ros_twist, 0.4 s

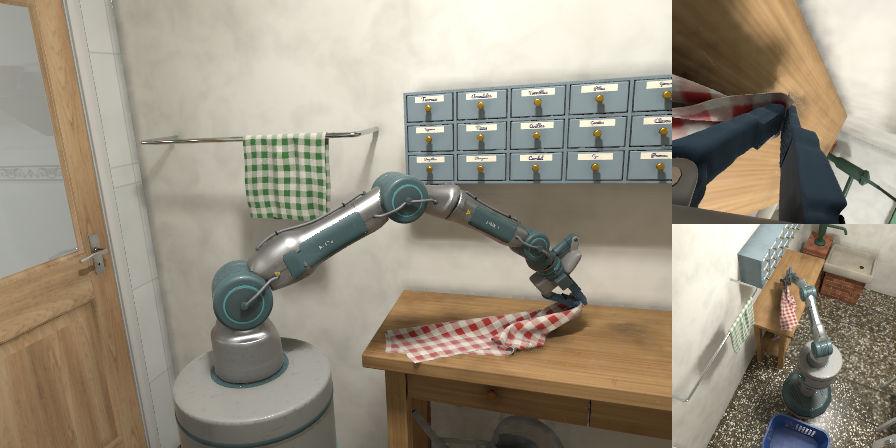R -89 -874 939, -8 -66 -74, -35 -68 64, 2. Camera -977 181 1509, 90 -37 -25, -40 -92 -7

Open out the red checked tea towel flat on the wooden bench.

twist: {linear: {x: -0.042, y: -0.112, z: -0.093}, angular: {x: 0.00, y: -0.07, z: -0.07}}
gripper: {position: 0.000}
